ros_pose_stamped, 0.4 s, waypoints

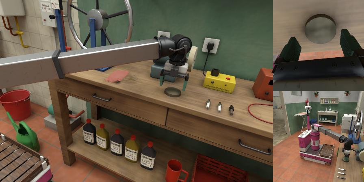R 671 -914 44, 0 0 -100, 7 -100 0, 94. Camera -45 -1042 379, 81 35 -48, 43 -90 7
pose: {position: {x: 0.6708, y: -0.9143, z: 0.0444}, orientation: {x: 0.999, y: 0.034, z: 0.000, w: 0.000}}
gripper: {position: 0.0936}

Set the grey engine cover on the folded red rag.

pose: {position: {x: 0.6729, y: -0.9190, z: 0.0146}, orientation: {x: 0.999, y: 0.034, z: 0.000, w: 0.000}}
